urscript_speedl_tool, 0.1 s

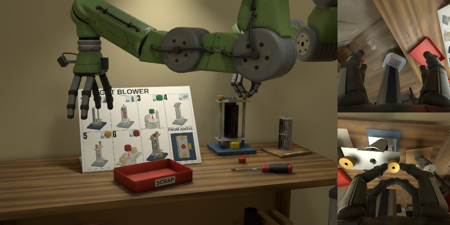R 305 217 1614, 5 99 -14, 94 0 34, 21, tips 19 -18 146, 18 19 147, -18 6 142, -18 -5 141. L -201 185 1074, 0 100 0, 30 0 96, 126, tips 18 74 147, 18 -74 147, -18 -74 147, -18 74 147. Base. Camera 1298, 0 18 98, 100 0 0

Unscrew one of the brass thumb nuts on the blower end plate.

speedl(in_tool([0.001, -0.019, -0.003, 0.16, -0.02, 1.07]), a=5) # right
rq_move(209) # right
set_thumb([0.000, 0.000, 0.000]) # right
set_index([0.000, 0.000, 0.000]) # right
set_middle([0.000, 0.000, 0.000]) # right
set_ring([0.000, 0.000, 0.000]) # right
speedl(in_tool([0.000, 0.000, 0.000, 0.00, 0.00, 0.00]), a=5) # left
rq_move(0) # left
set_thumb([0.000, 0.000, 0.000]) # left
set_index([0.000, 0.000, 0.000]) # left
set_middle([0.000, 0.000, 0.000]) # left
set_ring([0.000, 0.000, 0.000]) # left
set_base([0.000, 0.000, 0.00])
